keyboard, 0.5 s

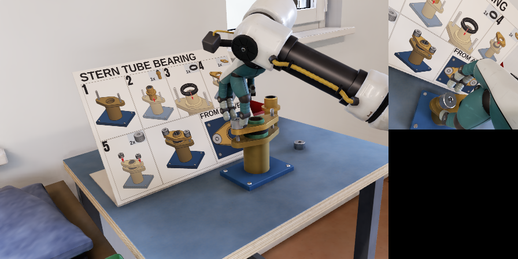R 68 232 687, 0 100 0, -38 0 92, 40, tips 15 19 125, 24 74 126, 6 75 125, -10 40 66, -21 39 59. Base. Camera 383, -3 34 94, 100 9 0

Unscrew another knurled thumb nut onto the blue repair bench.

> f7 x3 thumb 0 2 0 index 0 -4 0 middle 0 -3 0
